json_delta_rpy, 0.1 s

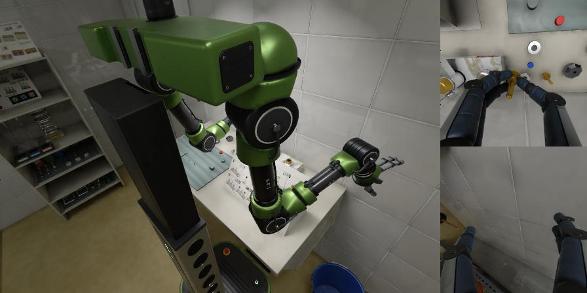R 539 -436 294, 78 -37 -50, 51 -9 86, 126, tips 0 -75 146, 12 74 147, -12 74 147. L 559 300 170, -2 -9 -100, 16 98 -9, 6, tips 0 13 145, 12 -11 146, -12 -10 146. Base. Camera -224 -472 939, 48 63 -61, 73 -67 -12

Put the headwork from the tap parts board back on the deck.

{"left": {"position": {"x": 8.7, "y": -20.0, "z": -2.3}, "rotation": {"roll": -0.1, "pitch": 0.0, "yaw": -1.9}, "grip": 0.00}}
